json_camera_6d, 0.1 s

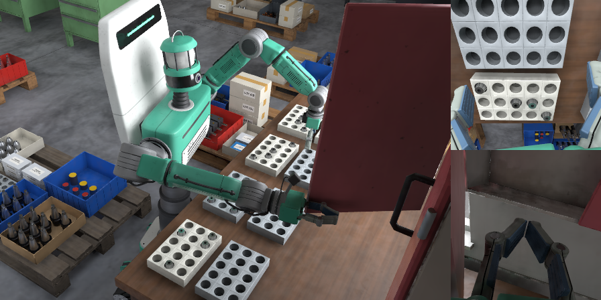R 273 170 1130, 94 22 -24, -32 56 -77, 3. L 364 -41 1939, -4 80 60, -33 55 -77, 116. Base. Camera 2100, 4 -80 -60
{"right": {"position": [0.273, 0.170, 1.130], "rotation": [0.040, -0.800, -0.598, -0.325, 0.556, -0.765], "gripper": 0.003}, "left": {"position": [0.364, -0.041, 1.939], "rotation": [0.945, 0.227, -0.236, -0.325, 0.555, -0.766], "gripper": 0.116}, "base": [0.000, 0.000, 0.000]}

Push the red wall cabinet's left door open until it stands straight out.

{"right": {"position": [0.263, 0.141, 1.168], "rotation": [0.040, -0.800, -0.599, -0.308, 0.561, -0.769], "gripper": 0.006}, "left": {"position": [0.365, -0.040, 1.939], "rotation": [0.945, 0.227, -0.237, -0.325, 0.554, -0.766], "gripper": 0.116}, "base": [0.000, 0.000, 0.000]}
